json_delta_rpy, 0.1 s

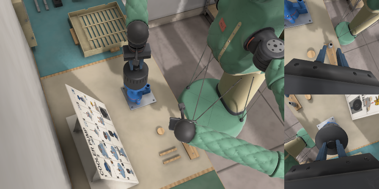R 688 125 245, 0 0 -100, 98 -17 0, 29. L 558 367 95, -28 -55 -79, -89 46 0, 32. Base. Camera 987 878 1306, -22 -49 -85, -94 34 5

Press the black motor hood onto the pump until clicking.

{"right": {"position": {"x": 0.5, "y": 0.0, "z": -2.6}, "grip": 0.16}}
